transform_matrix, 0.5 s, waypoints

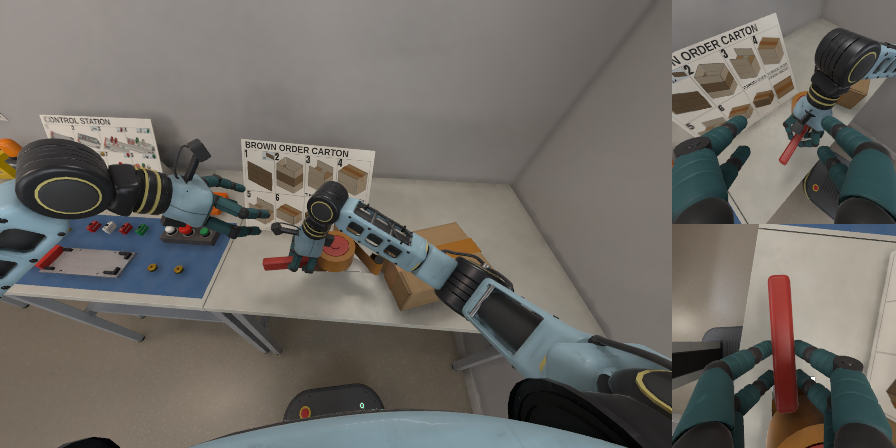R 441 59 970, -1 38 -92, 100 -3 -3, 15, tips 19 -16 129, 19 15 131, -19 16 131, -19 -15 130. L 445 133 1174, 41 -59 -70, -82 -58 0, 76, tips 19 46 131, 19 -46 131, -19 -46 131, -19 46 131. Base. Head -6 50. Camera 131 -7 1484, 64 -7 -77, -10 -99 0
right matrix: 0.043 0.999 -0.014 0.441 0.923 -0.034 0.384 0.059 0.383 -0.030 -0.923 0.970; gripper: 0.015; thumb: 0.019 -0.016 0.129; index: 0.019 0.015 0.131; middle: -0.019 0.016 0.131; ring: -0.019 -0.015 0.130
left matrix: 0.405 -0.816 0.413 0.445 -0.567 -0.578 -0.586 0.133 0.717 0.003 -0.697 1.174; gripper: 0.076; thumb: 0.019 0.046 0.131; index: 0.019 -0.046 0.131; middle: -0.019 -0.046 0.131; ring: -0.019 0.046 0.131
base: 0.000 0.000 0.000
head: -0.105 0.872

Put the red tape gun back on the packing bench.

right matrix: 0.005 1.000 -0.004 0.441 0.938 -0.003 0.346 0.058 0.346 -0.006 -0.938 0.889; gripper: 0.000; thumb: 0.019 0.008 0.118; index: 0.019 -0.025 0.102; middle: -0.019 -0.025 0.100; ring: -0.019 0.025 0.101
left matrix: 0.408 -0.816 0.410 0.442 -0.571 -0.579 -0.582 0.134 0.712 0.004 -0.702 1.176; gripper: 0.077; thumb: 0.019 0.047 0.131; middle: -0.019 -0.045 0.132
